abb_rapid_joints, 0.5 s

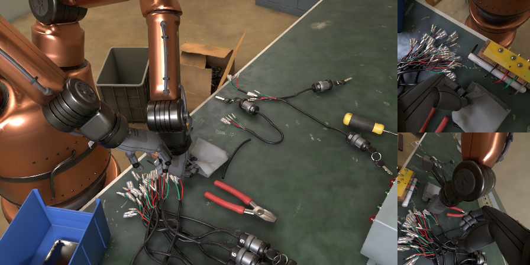R joints -22 37 -15 109 52 16 -90, 502 -22 157, 0 0 -100, 65 76 -1, 24, tips 12 21 104, 18 58 105, 3 57 105, -11 58 102. L joints 2 61 17 92 -63 53 -37, 483 126 21, 6 74 -67, 6 67 74, 0, tips 12 -33 105, 15 -44 106, 4 -42 106, -10 -38 102. Torso joints 78. Camera 933 -371 755, -47 55 -69, 79 61 -5
T_ROB_R: MoveAbsJ [-21.7,37.3,-14.8,108.8,52.4,16.2,-90.2], vmax, fine, tool0;
T_ROB_R: g_MoveTo 23.8;
T_ROB_R: Set_thumb [12.3,21.1,104.1];
T_ROB_R: Set_index [17.5,57.5,105.1];
T_ROB_R: Set_middle [3.3,57.3,105.0];
T_ROB_R: Set_ring [-10.5,58.2,102.2];
T_ROB_L: MoveAbsJ [1.6,61.4,16.5,92.4,-63.2,52.9,-36.8], vmax, fine, tool0;
T_ROB_L: g_MoveTo 0.0;
T_ROB_L: Set_thumb [11.5,-32.7,105.3];
T_ROB_L: Set_index [14.7,-43.9,105.8];
T_ROB_L: Set_middle [3.8,-41.7,105.9];
T_ROB_L: Set_ring [-10.1,-38.3,101.8];
Set_torso [78.2];

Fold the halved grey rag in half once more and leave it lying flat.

T_ROB_R: MoveAbsJ [-21.6,34.3,-20.4,105.1,45.9,25.5,-87.7], vmax, fine, tool0;
T_ROB_R: g_MoveTo 24.1;
T_ROB_R: Set_thumb [12.4,21.0,104.1];
T_ROB_R: Set_index [17.5,57.6,105.1];
T_ROB_R: Set_middle [3.3,57.5,105.1];
T_ROB_R: Set_ring [-10.5,58.5,102.2];
T_ROB_L: g_MoveTo 13.1;
T_ROB_L: Set_thumb [12.6,-25.9,104.2];
T_ROB_L: Set_index [17.6,-54.0,105.8];
T_ROB_L: Set_middle [3.3,-53.4,105.4];
T_ROB_L: Set_ring [-10.2,-50.0,101.9];
